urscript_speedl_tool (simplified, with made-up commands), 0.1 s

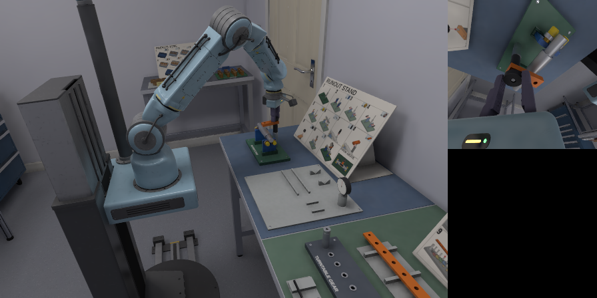R 168 464 1127, 0 100 0, -56 0 -83, 29. Base. Camera 611, -4 46 89, 100 8 0

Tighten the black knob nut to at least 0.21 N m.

speedl(in_tool([-0.028, -0.010, 0.000, 0.00, 0.00, 2.07]), a=5)
rq_move(200)
set_base([0.000, 0.000, 0.00])
